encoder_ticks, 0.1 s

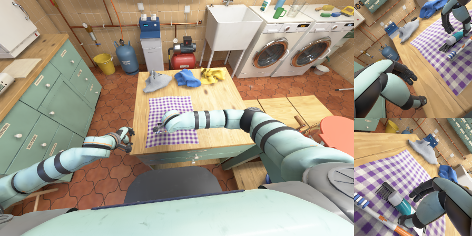R joints 55 25 -76 103 48 -101 119, 425 0 853, 0 0 -100, 100 3 0, 42, tips 13 12 105, 17 67 105, 3 66 105. L joints 15 59 -46 138 39 -85 100, 334 186 888, 0 -17 -98, -100 0 0, 35, tips 12 -16 104, 18 -64 105, 3 -63 105. Torso joints 311. Base. Head -6 54. Camera 95 -6 1426, 53 -6 -85, -10 -100 1
2668,2330,1186,3215,2599,894,3401,42,13,12,105,17,67,105,3,66,105,2221,2723,1519,3621,2489,1085,3183,35,12,-16,104,18,-64,105,3,-63,105,311,0,0,2048,1983,2666

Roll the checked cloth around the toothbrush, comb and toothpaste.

2674,2341,1206,3247,2631,855,3408,42,13,12,105,17,67,105,3,66,105,2221,2723,1519,3621,2489,1085,3183,35,12,-15,104,18,-64,105,3,-63,105,311,0,0,2048,1983,2666
